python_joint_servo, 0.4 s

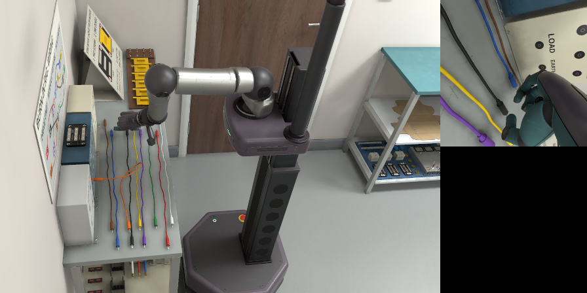R joints -13 79 -34 107 9 -39 -7, 506 -231 26, 1 -61 -79, 100 2 0, 10, tips 17 29 107, 17 65 108, 6 43 74, -9 40 66, -21 39 59. Torso joints 858. Base. Camera 494 1208 1295, -20 -70 -68, -98 17 11
arm.servo_j([-0.219, 1.373, -0.594, 1.875, 0.157, -0.679, -0.120])
arm.gripper.move(0.010)
arm.move_thumb(0.017, 0.029, 0.107)
arm.move_index(0.017, 0.065, 0.108)
arm.move_middle(0.006, 0.043, 0.074)
arm.move_ring(-0.009, 0.040, 0.066)
arm.move_little(-0.021, 0.039, 0.059)
torso.move(0.858)
base.move(0.000, 0.000, 0.000)

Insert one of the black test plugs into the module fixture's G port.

arm.servo_j([-0.221, 1.391, -0.592, 1.860, 0.175, -0.676, -0.122])
arm.move_thumb(0.017, 0.030, 0.106)
arm.move_index(0.018, 0.064, 0.108)
arm.move_ring(-0.009, 0.040, 0.065)
arm.move_little(-0.021, 0.039, 0.060)
